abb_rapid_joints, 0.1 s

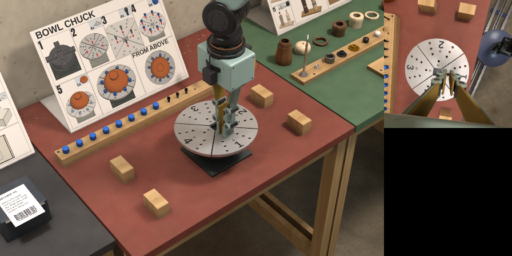R joints -34 34 125 -1 21 -67, 539 340 119, 0 0 -100, -98 -20 0, 9. Torso joints 155. Camera -531 977 1192, 67 -34 -65, -47 -88 -3
MoveAbsJ [-33.9,33.7,124.9,-0.9,21.4,-66.8], vmax, fine, tool0;
g_MoveTo 8.7;
Set_torso [155.0];

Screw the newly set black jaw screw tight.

MoveAbsJ [-34.1,33.7,124.7,-1.5,22.0,-45.3], vmax, fine, tool0;
g_MoveTo 8.1;
